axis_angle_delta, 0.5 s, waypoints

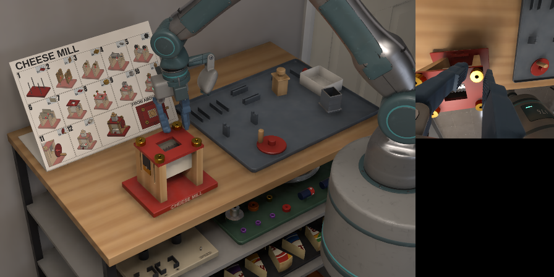R 473 310 153, -4 -10 -99, -30 -95 11, 34. Base. Camera -759 1073 1165, 67 -45 -59, -56 -83 1

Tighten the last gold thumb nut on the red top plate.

position: 0.8 0.3 0.0; rotation: 0.00 -0.01 1.00 37.0; gripper: 3.4
base: 0.0 0.0 0.0
